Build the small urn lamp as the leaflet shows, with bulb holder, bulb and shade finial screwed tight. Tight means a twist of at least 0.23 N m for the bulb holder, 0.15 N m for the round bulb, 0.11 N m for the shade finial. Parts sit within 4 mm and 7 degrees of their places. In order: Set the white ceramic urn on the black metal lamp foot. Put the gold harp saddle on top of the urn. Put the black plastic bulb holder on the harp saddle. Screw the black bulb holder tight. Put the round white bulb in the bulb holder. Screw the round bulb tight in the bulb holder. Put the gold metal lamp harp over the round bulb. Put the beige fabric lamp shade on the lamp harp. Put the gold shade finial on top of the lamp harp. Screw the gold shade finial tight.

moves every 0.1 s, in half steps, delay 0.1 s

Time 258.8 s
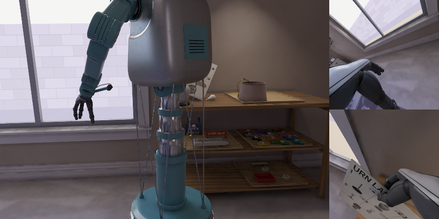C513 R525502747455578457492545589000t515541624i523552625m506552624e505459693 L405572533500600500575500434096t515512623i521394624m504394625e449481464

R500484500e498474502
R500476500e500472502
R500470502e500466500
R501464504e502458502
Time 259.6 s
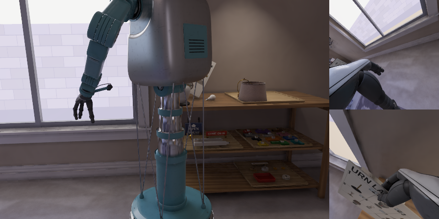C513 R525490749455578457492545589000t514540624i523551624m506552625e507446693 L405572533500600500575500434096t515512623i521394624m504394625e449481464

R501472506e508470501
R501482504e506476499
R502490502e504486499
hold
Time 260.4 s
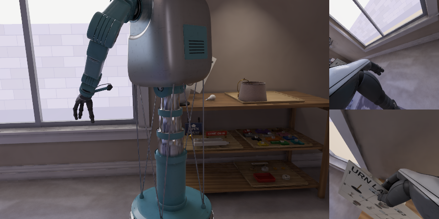C513 R525485750455578457492545589000t514540624i523551624m506552625e508441693 L405572533500600500575500434096t515512623i521394624m504394625e449481464

B491489509
B481478519
B472467527
B466460533
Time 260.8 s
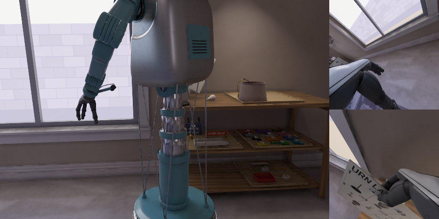C513 R526485752457578455489545589000t514540624i523551624m506552625e513441695 L414572530501600500577499437096t515512623i521394624m504394625e465481463

B464457535
B465458534
B470463530
B477472524
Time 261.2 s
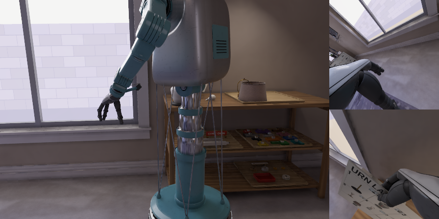C513 R532485758462578451479545587000t514540624i523551624m506552625e523441700 L443572525500600500584500445096t515512623i521394624m504394625e500481464

B486483514
hold
hold
R506498497 B500500500
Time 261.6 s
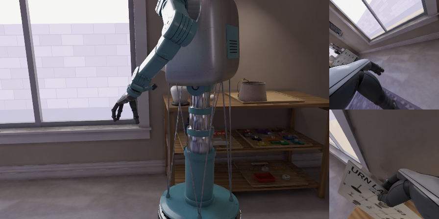C513 R533485760464578449476545586000t514540624i523551624m506552625e526441701 L453572524500600500585500448096t515512623i521394624m504394625e508481465

R522500499
R546504498
R558506495e526484513
R561504492e532480514
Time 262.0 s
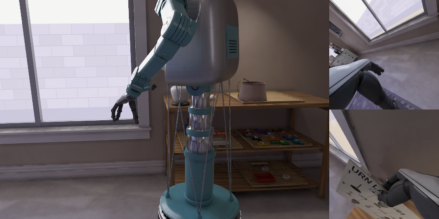C513 R539486760464578449476545586000t514540624i523551624m506553625e529441703 L453572524500600500585500448096t515512623i521394624m504394625e509481464

R569504491e536488515
R574506493e540486515
R572508493e542484513
R566506494e542494515
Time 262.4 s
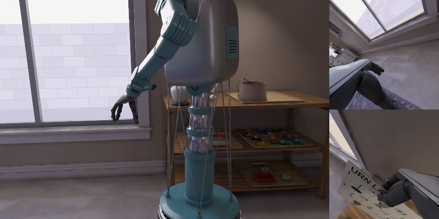C513 R553487758463578449476545586000t514540624i523551624m506552625e538437706 L453572524500600500585500448096t515512623i521394624m504394625e509481465

R562506494e540502513
R558510495
R552516495
R544520494
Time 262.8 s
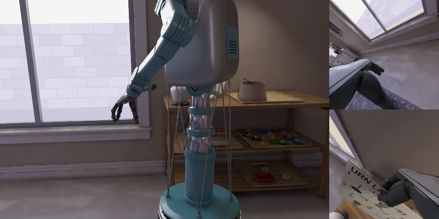C513 R566489757464578449476545586000t514540624i523551624m506552625e546439709 L453572524500600500585500448096t515512623i521394624m504394625e509481464

R536526495
R524524497
R510518503
R499516508500500498500
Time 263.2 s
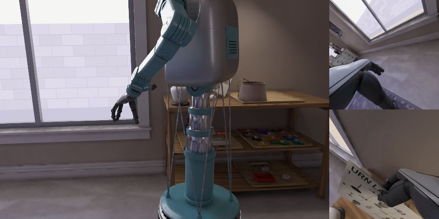C513 R573495756464578449476545586000t514540624i523551624m506552625e550441710 L453572524500600500585500448096t515512623i521394624m504394625e509481464

R490516513500498498500
R484514520500498498500
R485512522500498498500
R485512522500498498500
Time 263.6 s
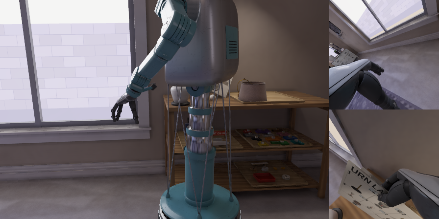C513 R571498759465579449476545586000t514540624i523551624m506552625e550444711 L453572524500600500585500448096t515512623i521394624m504394625e509481464

R485512522500498498500
R482514520502498498500
R478516519501498496500
R468520514501498492500i495482490
